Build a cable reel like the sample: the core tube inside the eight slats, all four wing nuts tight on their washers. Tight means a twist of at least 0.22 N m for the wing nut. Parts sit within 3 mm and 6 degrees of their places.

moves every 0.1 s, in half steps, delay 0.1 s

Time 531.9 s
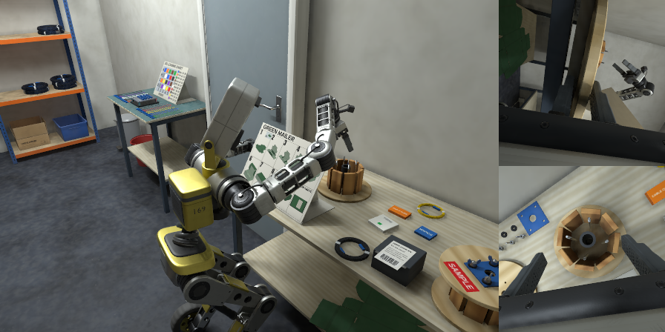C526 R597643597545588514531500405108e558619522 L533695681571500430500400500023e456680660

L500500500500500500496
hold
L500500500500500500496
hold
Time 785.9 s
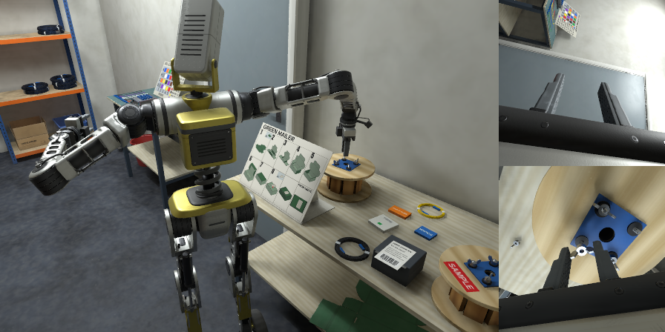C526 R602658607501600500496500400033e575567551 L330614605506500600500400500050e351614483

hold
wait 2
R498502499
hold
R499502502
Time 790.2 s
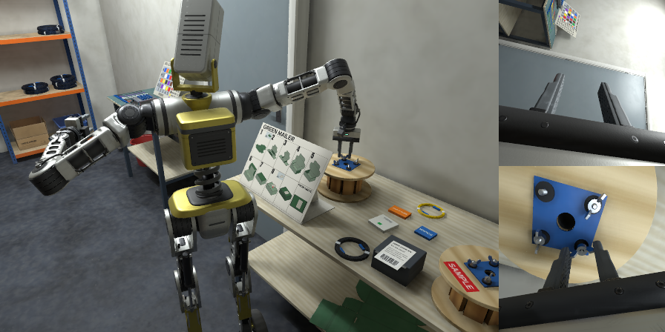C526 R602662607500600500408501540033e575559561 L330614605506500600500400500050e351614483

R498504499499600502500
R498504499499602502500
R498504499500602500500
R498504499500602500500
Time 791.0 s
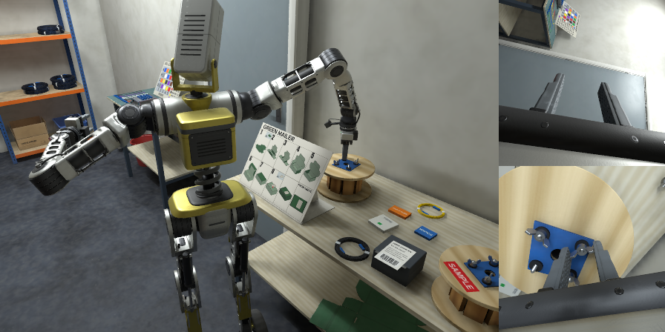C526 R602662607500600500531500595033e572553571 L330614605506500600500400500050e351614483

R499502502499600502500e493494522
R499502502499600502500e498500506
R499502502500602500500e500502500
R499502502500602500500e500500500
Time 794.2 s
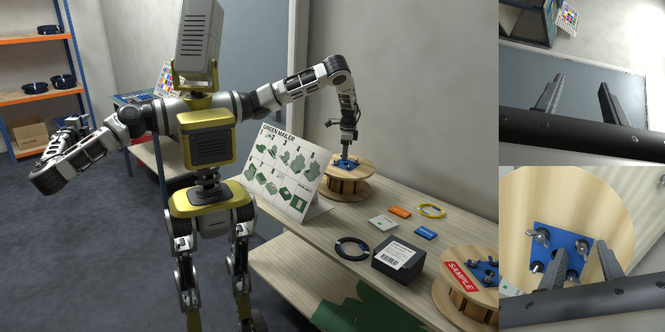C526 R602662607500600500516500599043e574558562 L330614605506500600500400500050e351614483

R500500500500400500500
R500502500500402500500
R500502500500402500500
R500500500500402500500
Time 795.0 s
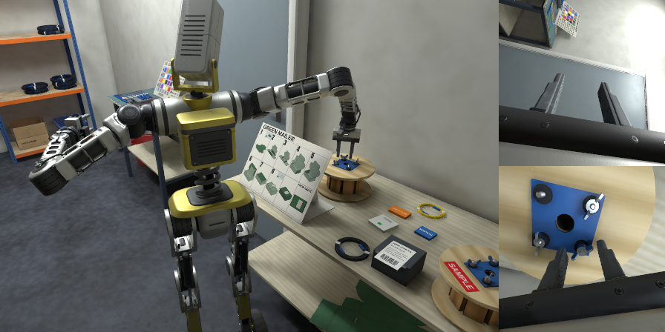C526 R602662607500600500403500525043e576565554 L330614605506500600500400500050e351614483

R500500500500402500500
R499500502500402500500
R502502501500402500500
R500502500500400500500
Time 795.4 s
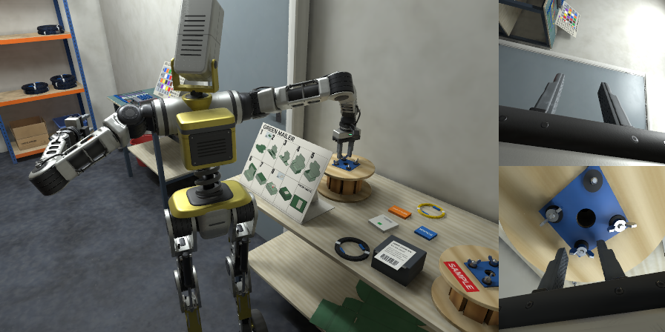C526 R602662607500600500411500455043e576569552 L330614605506500600500400500050e351614483

R500502500500402500500
R500500500500434500500
R500500500500474500500
hold
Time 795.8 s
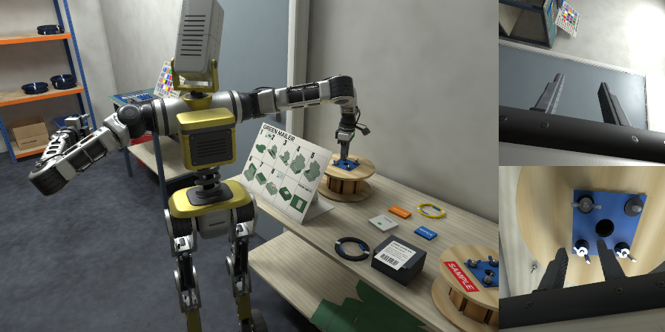C526 R602662607500600500456500410043e576571551 L330614605506500600500400500050e351614483

hold
R500500500500500500460
R500500500500500500460
R500500500500500500477
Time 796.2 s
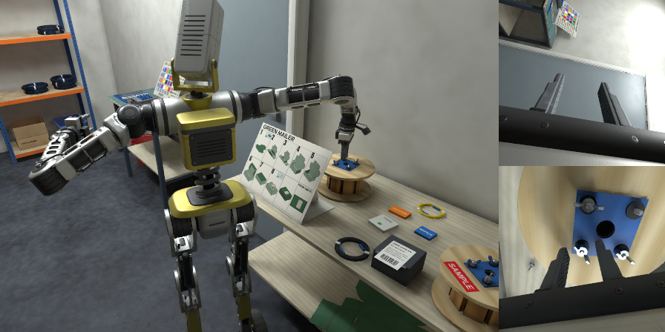C526 R602662607500600500458500409023e576571551 L330614605506500600500400500050e351614483

hold
R500500500500502500500
R500500500500534500500
R500500500500572500500
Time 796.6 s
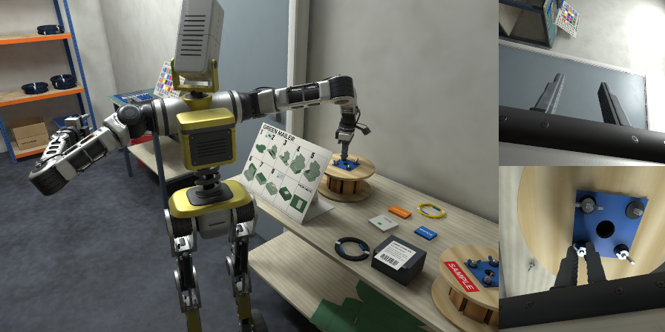C526 R602662607500600500455500411013e576571551 L330614605506500600500400500050e351614483

R500500500500594500500
R500500500500598500500
R500500500500598500500
R500500500500600500500
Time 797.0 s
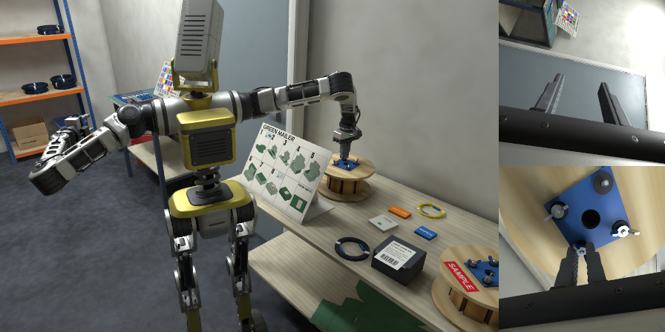C526 R602662607500600500409500458013e576568552 L330614605506500600500400500050e351614483

R500500500500600500500
R500498500500600500500
R500498500500598500500e499488509
R500498500500598500500e498488511
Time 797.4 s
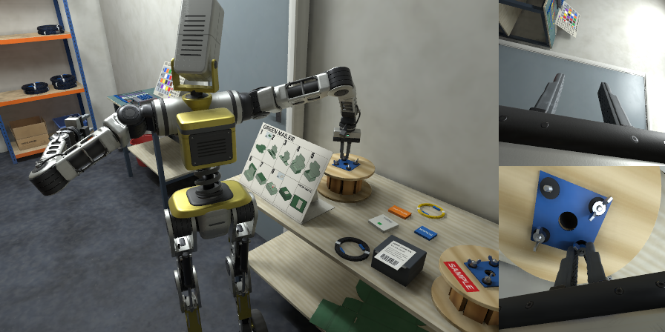C526 R602663607500600500405500530013e576565555 L330614605506500600500400500050e351614483

R500498500500600500500e496486514
R500498500500600500500
R500498500500598500500
R500498500500598500500
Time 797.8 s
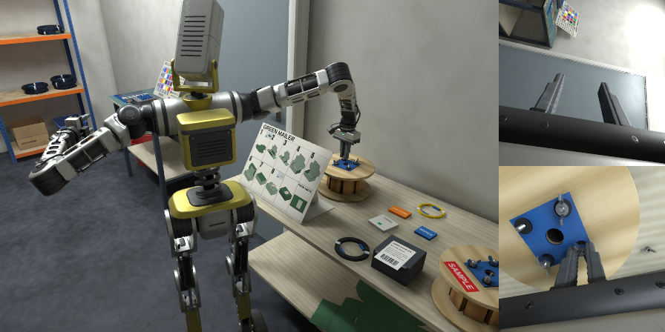C526 R602663607500600500449500586013e575562558 L330614605506500600500400500050e351614483

R500498500500600500500
R500498500500600500500
R500498500500598500500
R500498500500598500500
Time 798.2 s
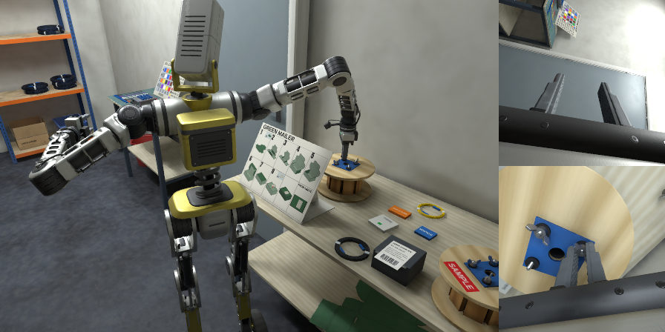C526 R602663607500600500520500598013e574558562 L330614605506500600500400500050e351614483

R500500500500600500500
R500500500500600500500
R500500500500598500500
R498500499500598500500
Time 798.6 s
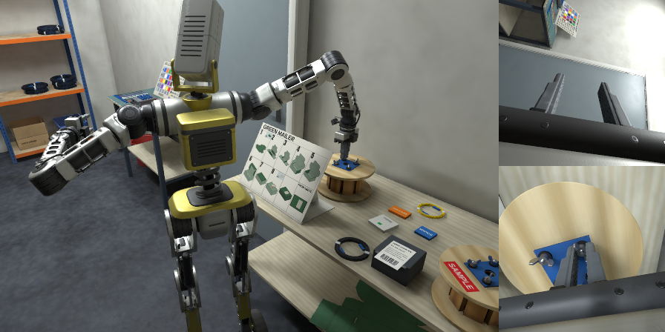C526 R602663607500600500581500559013e573555568 L330614605506500600500400500050e351614483

R498500499500598500500
R498500499499596502500
R498500499499566502500
R498500499500528500500
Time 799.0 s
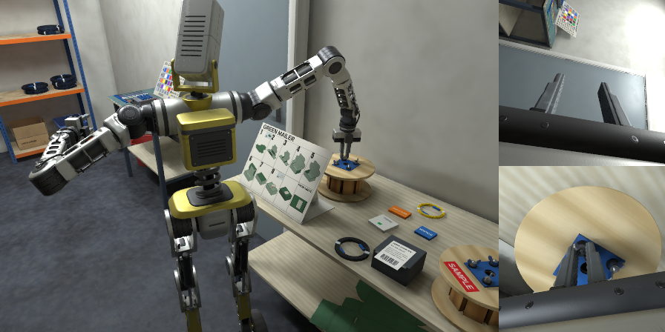C526 R602663607500600501600500494013e571551574 L330614605506500600500400500050e351614483

hold
hold
R498500499500498500530
hold
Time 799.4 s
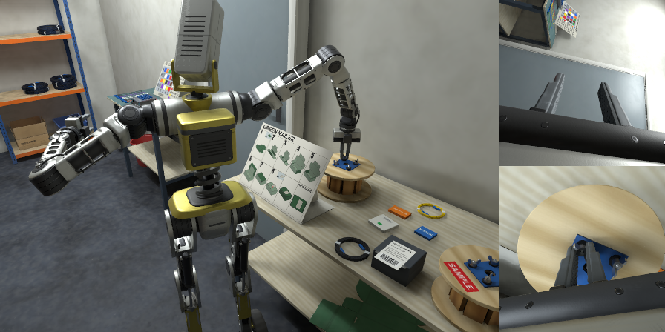C526 R602663607500600501599500488014e570551575 L330614605506500600500400500050e351614483

R500500500
hold
R502500501500498500500
R500500500500466500500
R500500500500424500500
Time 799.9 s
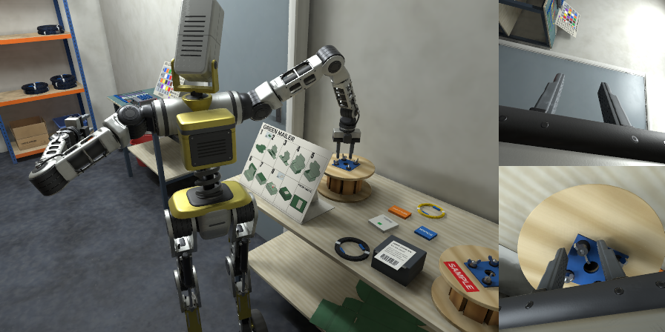C526 R602663607500600501599500489043e570551575 L330614605506500600500400500050e351614483

R500500500500400500500
R500500500500394500500
R500500500498394499500
R500500500498394499500
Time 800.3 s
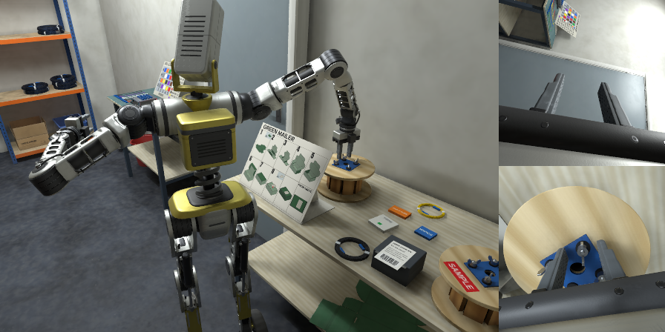C526 R602663607500600501586500552043e572554569 L330614605506500600500400500050e351614483

R500500500500394500500
R500500500500394500500
R501500498500394500500
R500500500500394500500
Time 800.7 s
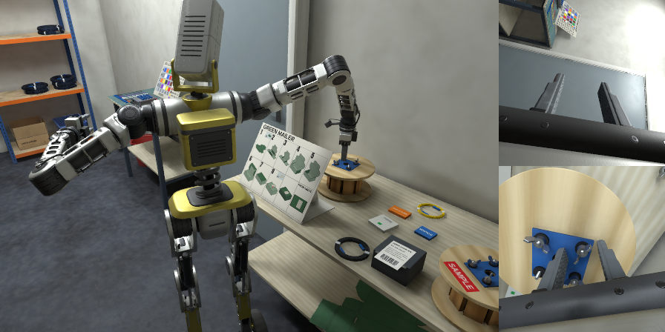C526 R602663607500600500524500597043e574558563 L330614605506500600500400500050e351614483

R502500501500394500500
R501500498500394500500
R501500498500394500500
R500500500500394500500
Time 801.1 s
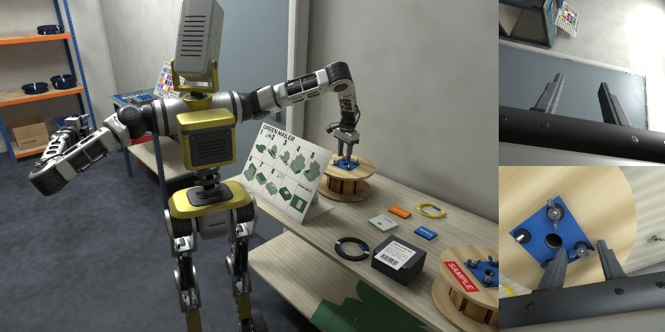C526 R602663607500600500448500585043e575562558 L330614605506500600500400500050e351614483

R500500500498396499500
R500500500498398499500
R500500500500430500500
R500500500500470500500
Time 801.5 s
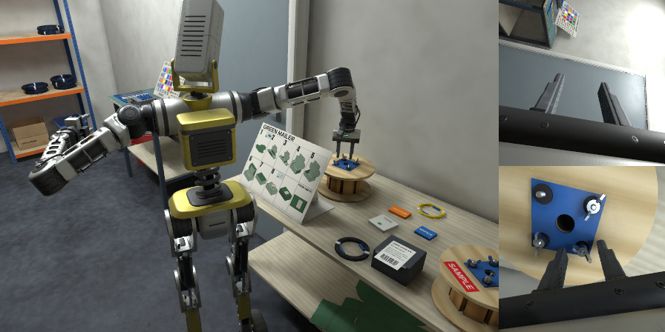C526 R602663607500600500403500525043e576566554 L330614605506500600500400500050e351614483

hold
hold
R500500500500502500460
R500500500500500500460
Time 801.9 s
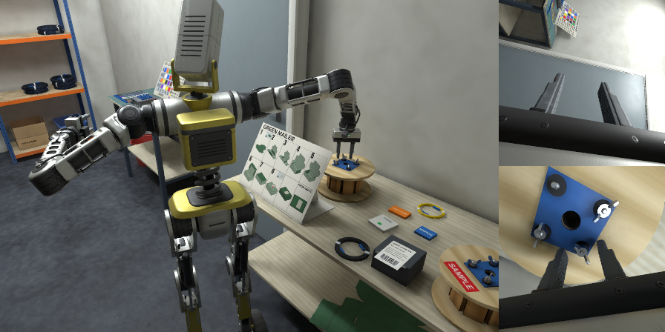C526 R602663607500600500401500512043e576567554 L330614605506500600500400500050e351614483

R500500500500500500467
hold
R500500500500504500500
R500500500500536500500
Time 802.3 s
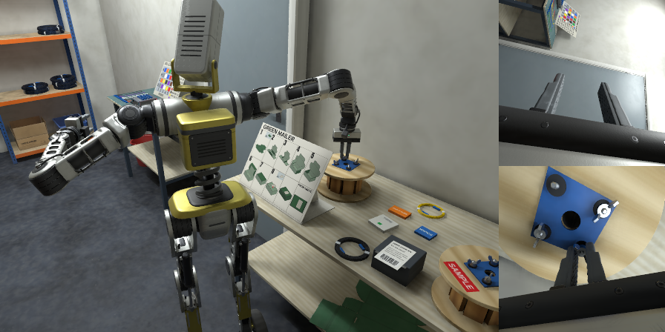C526 R602663607500600500401500512013e576566554 L330614605506500600500400500050e351614483

R500500500500576500500
R500500500500600500500
R500500500500606500500
R502500501500606500500
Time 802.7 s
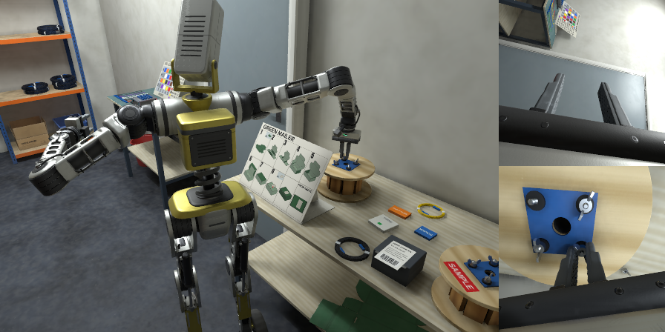C526 R602663607500600500417500555013e576564556 L330614605506500600500400500050e351614483

R500500500500606500500
R502500501500606500500
R503500499500606500500
R503500499500606500500
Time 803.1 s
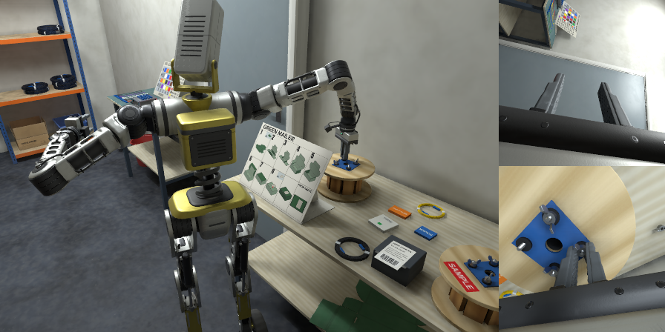C526 R602663607500600500480500598013e575560560 L330614605506500600500400500050e351614483

R501500498500606500500
R501500498500606500500
R501500498498606499500
R501500498498606499500
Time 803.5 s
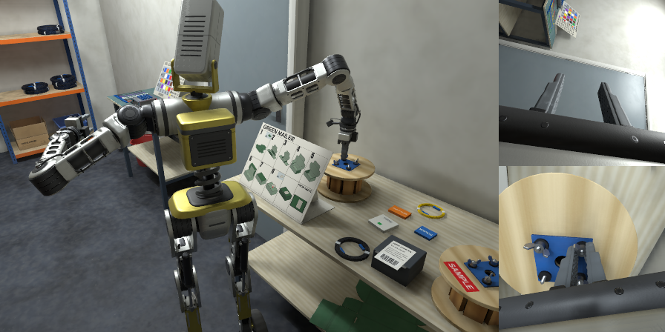C526 R602663607499600500555500583013e574557565 L330614605506500600500400500050e351614483

R501500498500606500500
R501500498500606500500
R500500500498604499500
R500500500498572499500
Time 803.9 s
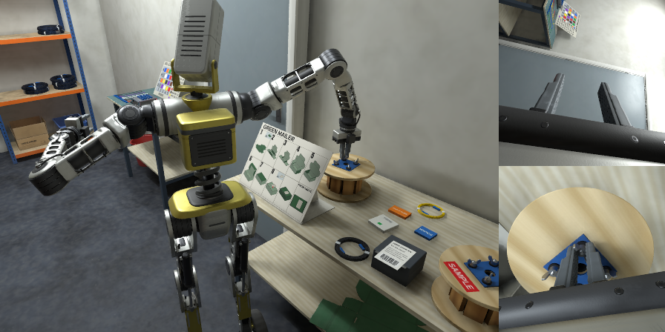C526 R602663607499600501598500520013e572553571 L330614605506500600500400500050e351614483

hold
R498500499500506500500
hold
hold
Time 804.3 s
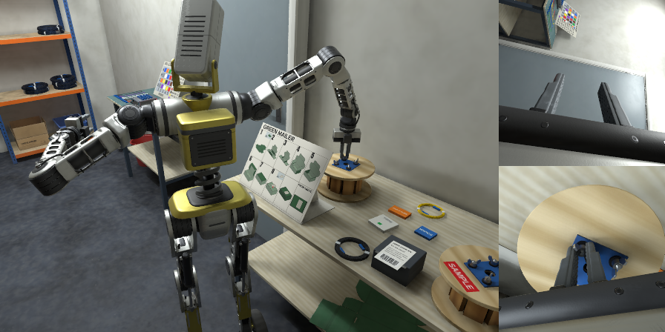C526 R602663607500600500599500488013e571551574 L330614605506500600500400500050e351614483

R498500499500498500530
hold
hold
hold
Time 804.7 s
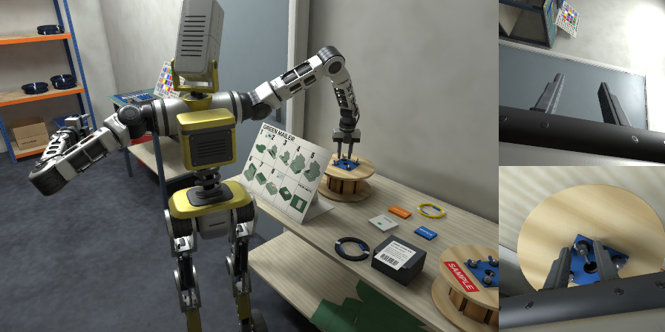C526 R602663607500600500599500488044e571551574 L330614605506500600500400500050e351614483

R502500501500498500500
R502500501500466500500
R500500500500424500500
R501500498500400500500
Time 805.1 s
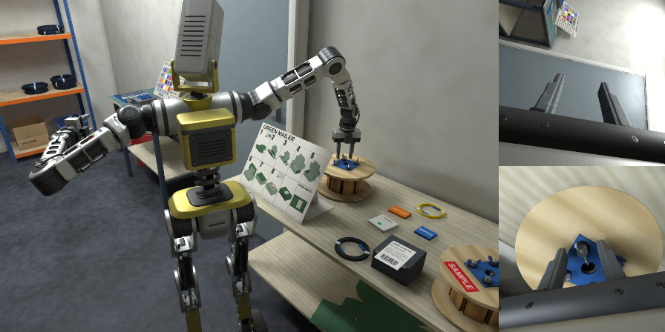C526 R602663607500600500600500506043e571552573 L330614605506500600500400500050e351614483

R501500498500394500500
R500500500500394500500
R500500500500394500500
R500500500500394500500
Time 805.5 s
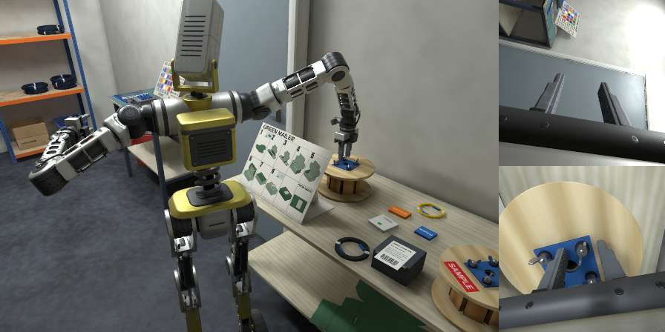C526 R602663607500600500567500574043e573555567 L330614605506500600500400500050e351614483

R500500500500394500500
R500500500500394500500
R500500500500394500500
R501500498500396500500
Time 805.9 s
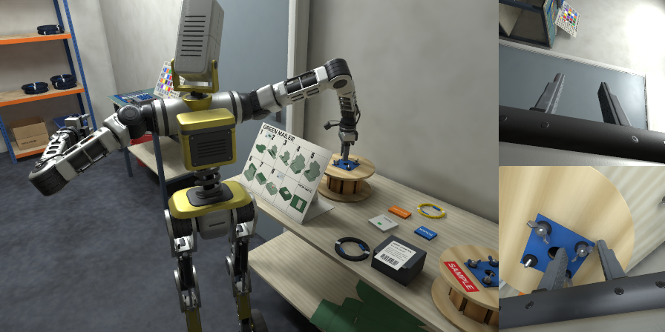C526 R602663607500600500494500600043e575560561 L330614605506500600500400500050e351614483

R501500498500396500500
R500500500500394500500
R500500500498394499500
R502500501500394500500
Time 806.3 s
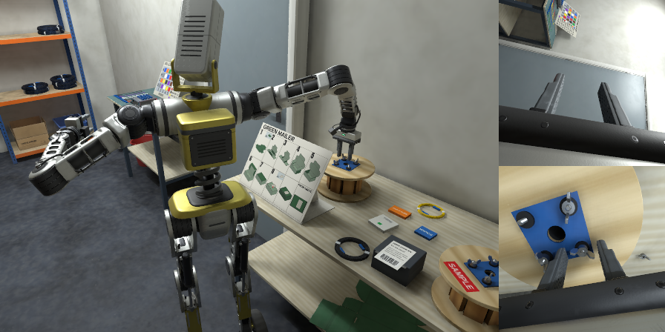C526 R602663607500600500426500567043e575564556 L330614605506500600500400500050e351614483

R500500500500396500500
R500500500500428500500
R500500500
hold
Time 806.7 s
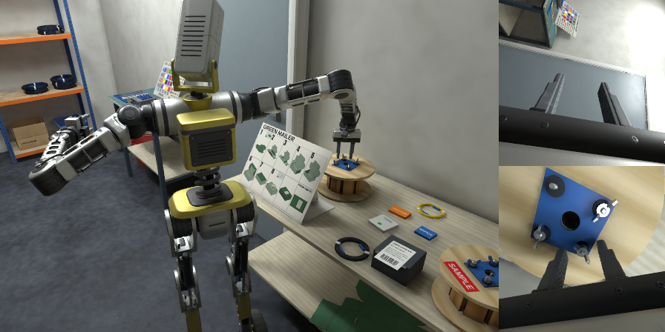C526 R602663607500600500401500512043e576567554 L330614605506500600500400500050e351614483

R500500500500500500500
R500500500500500500460
R500500500500500500460
R500500500500500500474
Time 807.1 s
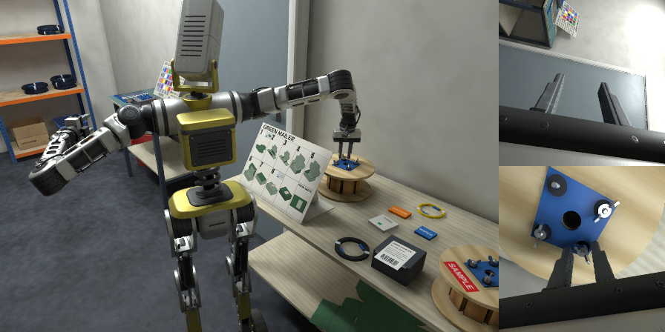C526 R602663607500600500401500512014e576567554 L330614605506500600500400500050e351614483

hold
R500500500500516500500
R500500500500556500500
R500500500500592500500
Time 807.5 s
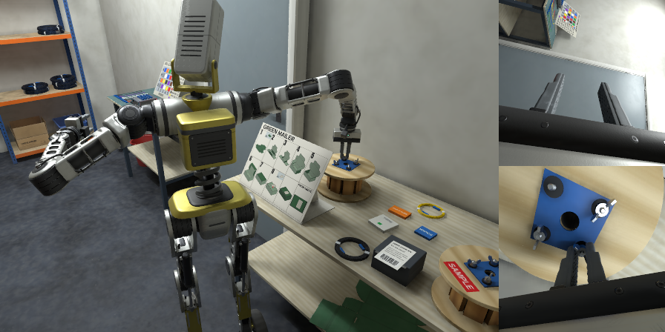C526 R602663607500600500402500521013e576567554 L330614605506500600500400500050e351614483

R500500500500606500500
R500502500500606500500
R502502501498606499500
R502502501498606499500
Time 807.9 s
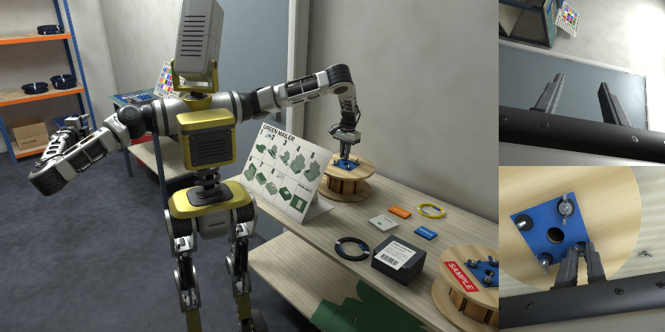C526 R602663607500600500444500583013e575563557 L330614605506500600500400500050e351614483

R502502501500606500500
R502500501500606500500
R502500501500606500500
R502500501500606500500
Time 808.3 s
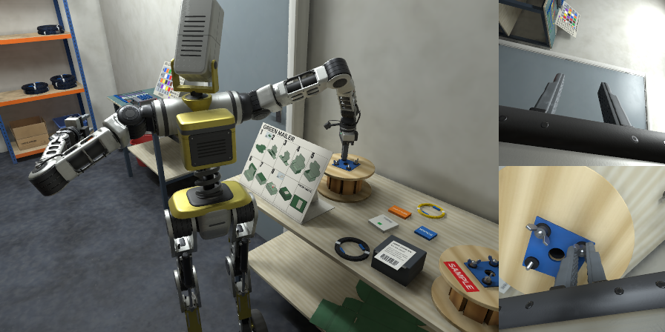C526 R602663607499600500519500598013e575559562 L330614605506500600500400500050e351614483

R500502500500606500500
R500502500498606499500
R500502500498606499500
R500502500500606500500
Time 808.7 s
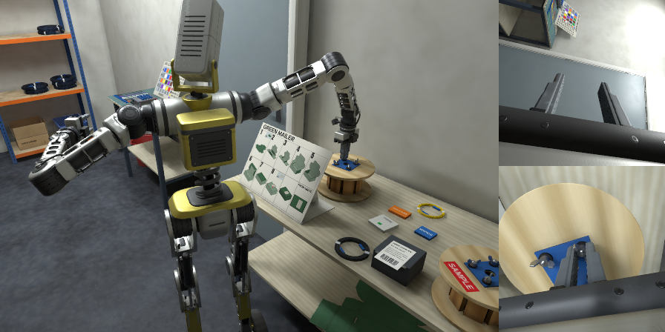C526 R602663607499600500583500556013e573556567 L330614605506500600500400500050e351614483

R501502498500606500500
R501502498500590500500
R501502498498550499500
hold
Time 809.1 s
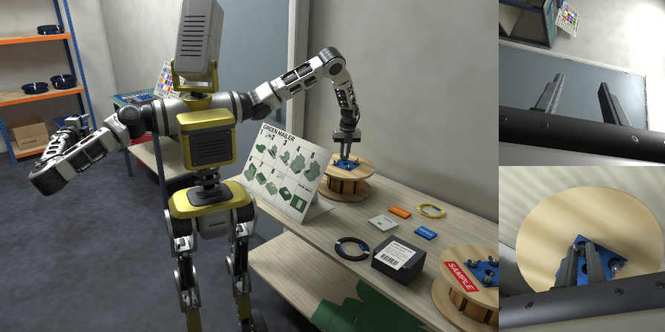C526 R602663608500600501600500490013e571552573 L330614605506500600500400500050e351614483

hold
R501502498500498500530
hold
hold
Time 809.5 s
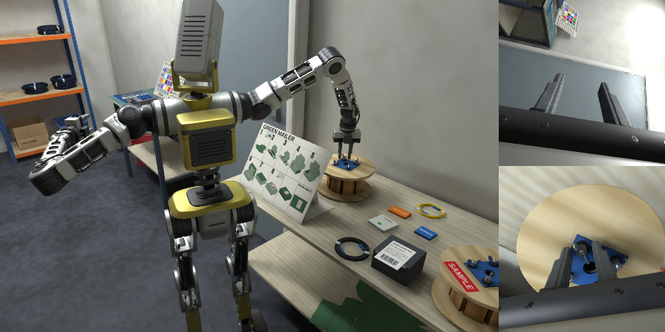C526 R602663607500600500599500488043e571552574 L330614605506500600500400500050e351614483

hold
R499500502500498500500
R500500500500464500500
R500500500500422500500
R500498500500400500500
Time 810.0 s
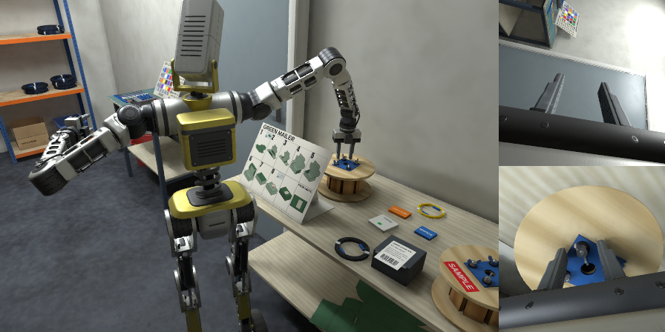C526 R602663607500600500600500506043e571552573 L330614606506500600500400500050e351614483

R500498500500396500500
R500500500500394500500
R500500500500394500500
R498500499500394500500
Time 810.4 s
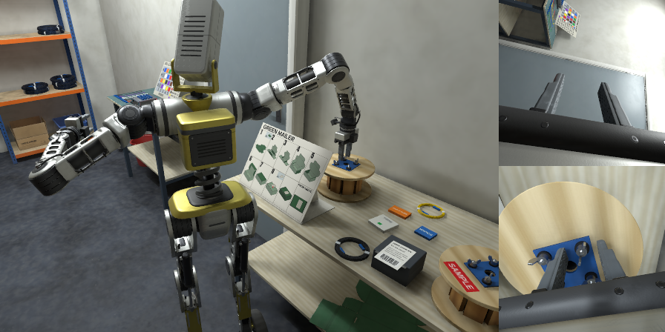C526 R602663607500600500567500575043e573556566 L330614605506500600500400500050e351614483

R498500499500394500500
R500500500500394500500
R501500498500394500500
R501500498500394500500
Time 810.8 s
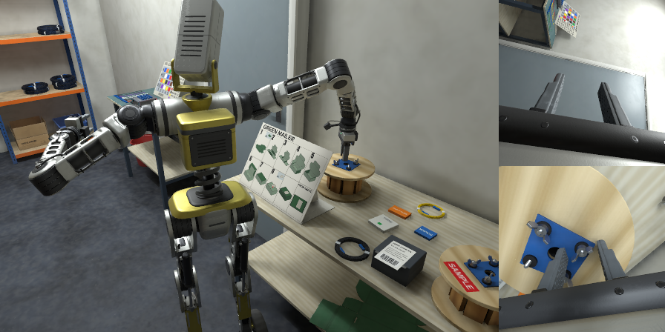C526 R602663607500600500494500600043e575560561 L330614605506500600500400500050e351614483

R500500500500394500500
R502500501500396500500
R502500501498396499500
R500500500500394500500
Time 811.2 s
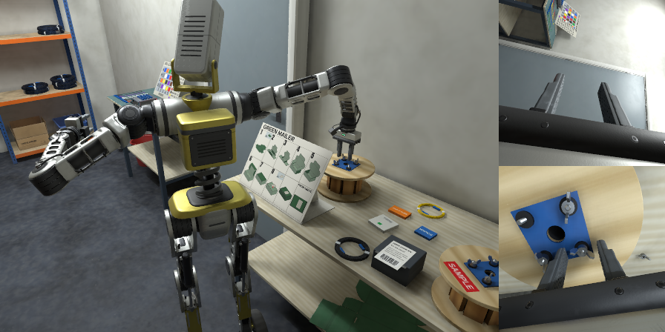C526 R602663607500600500426500567043e576564556 L330614605506500600500400500050e351614483

R498500499500396500500
R500500500500428500500
hold
hold
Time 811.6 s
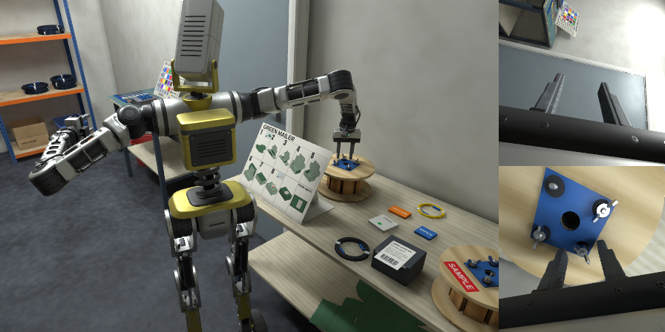C526 R602663607500600500401500512043e576567554 L330614605506500600500400500050e351614483

R500500500500500500500
R500500500500500500460
R500500500500500500460
R500500500500500500470
hold
